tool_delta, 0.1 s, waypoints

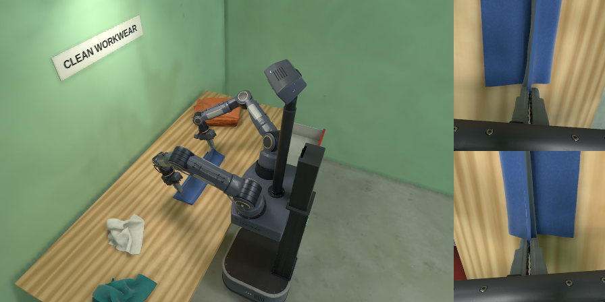R -102 1300 1451, 37 91 -18, -83 41 38, 3. L -276 1300 1082, 37 91 -17, 83 -41 -38, 3. Base. Camera 2184, 0 68 73, 100 1 0

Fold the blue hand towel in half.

R499537515514499501497 L499463516486500500497 B500499500
